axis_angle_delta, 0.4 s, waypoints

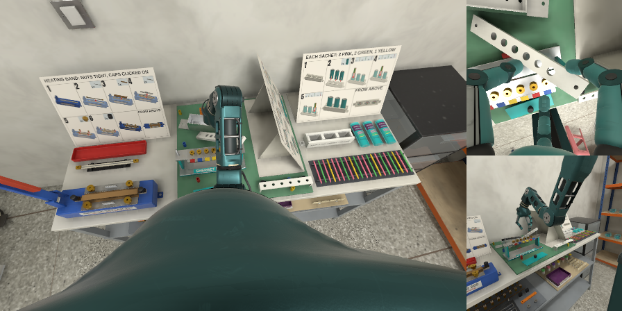R 544 -31 174, 7 -19 -98, -65 -75 9, 66, tips 0 -41 153, 36 21 152, -36 21 153. Base. Head -7 62. Camera 93 -8 823, 47 -6 -88, -12 -99 0

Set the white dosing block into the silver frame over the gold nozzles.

position: 4.3 3.2 -3.3; rotation: -0.47 0.40 -0.78 30.0; gripper: 6.6; thumb: 0.0 0.0 0.0; index: 0.0 0.0 0.0; middle: 0.0 0.0 0.0
